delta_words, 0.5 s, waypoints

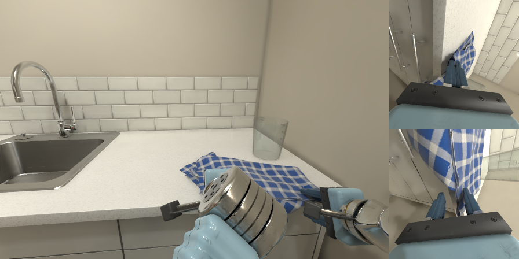R 292 301 351, -2 49 87, -1 -87 49, 44. L 40 259 343, -5 53 85, -3 -85 53, 3. Camera 1201, 0 29 96, 100 0 0

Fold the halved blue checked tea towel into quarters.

R right 7 down 1 tipaway 0 close 1 L open 3
